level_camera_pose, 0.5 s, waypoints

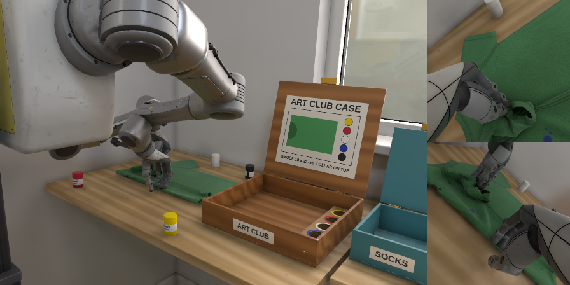R -186 444 1153, 0 100 0, 51 0 86, 23, tips 15 31 134, 25 70 135, 6 70 136, -11 70 132. L -212 440 1333, -24 91 -34, -52 -42 -74, 0, tips 18 -45 135, 26 -54 136, 3 -53 136, -11 -51 131. Base. Camera 471, 1 25 97, 100 -2 0
R454611538500600500551500586023t500500500i500500500m500500500r500500500 L447610583476591466448458426000t500500500i500500500m500500500r500500500 B500500500

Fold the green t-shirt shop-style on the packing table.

R454611538500600500551500586022i500499500 L448608587476591466448458426026t497515500i498482499m504481499r500480500
